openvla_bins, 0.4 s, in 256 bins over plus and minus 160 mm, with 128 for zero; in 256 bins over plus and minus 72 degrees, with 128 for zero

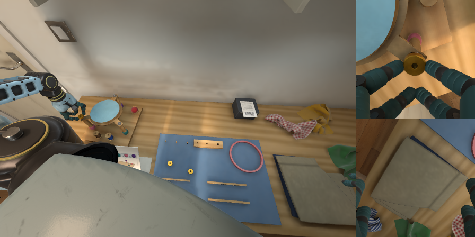R 542 226 364, 0 53 84, -52 -72 46, 112, tips 19 -66 131, 19 66 131, -19 66 131, -19 -66 131. L -510 -22 681, -6 51 86, -51 72 -47, 21, tips 18 17 131, 19 -20 131, -19 -6 131, -19 6 131. Base. Head 29 57. Camera 711, 0 -54 -84

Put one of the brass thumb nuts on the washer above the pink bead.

128 128 128 128 128 128 255 128 128 128 128 128 128 128 128 128 128 128 128 130 125 130 128 144 152 14 128 128 128 128 128 128 128 128 128 128 128 128 128 128 128 128 128
